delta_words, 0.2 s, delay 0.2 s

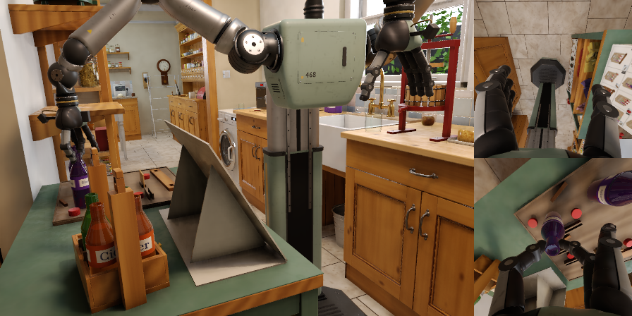R -485 211 1005, 1 100 0, 4 0 100, 16, tips 0 -18 144, 23 83 143, 0 16 146, -23 90 140. L 346 51 787, 0 100 0, -96 0 -29, 126, tips 0 76 145, 23 -74 147, 0 -74 147, -23 -74 147. Base. Camera 1227, -1 23 97, 100 5 0

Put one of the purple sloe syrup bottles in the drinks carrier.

R up 24 tipaway 0 close 15t500517493i500505497m500474488r500500501 L right 0 B500500500
